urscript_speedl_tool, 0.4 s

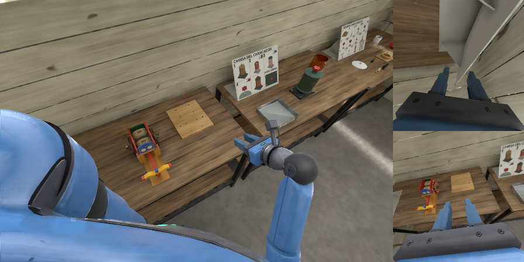R 160 526 329, -40 57 72, 87 0 49, 33. L -590 645 254, -64 73 25, -70 -42 -58, 44. Base. Head 21 55. Camera 941, 0 82 57, 100 0 0

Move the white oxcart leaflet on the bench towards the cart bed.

speedl(in_tool([0.000, 0.000, 0.000, 0.00, 0.00, 0.00]), a=5) # right
rq_move(165) # right
speedl(in_tool([0.008, 0.071, 0.011, 0.02, -0.16, 0.27]), a=5) # left
rq_move(137) # left
set_base([0.000, 0.000, 0.000])
set_head([0.00, 0.00])
